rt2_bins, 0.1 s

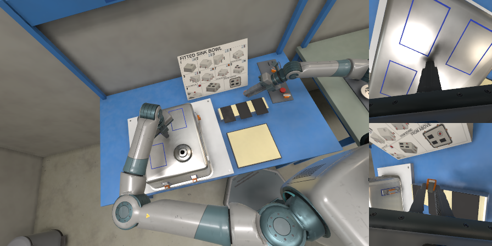R 591 -152 85, 33 58 -74, -39 -63 -67, 23. L 580 388 186, 0 1 -100, 28 -96 -1, 0. Base. Camera 221 351 1018, 40 -9 -91, -49 -86 -13

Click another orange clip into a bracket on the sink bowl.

0 117 144 128 125 115 144 255 128 128 128 128 128 128 255 128 128 128
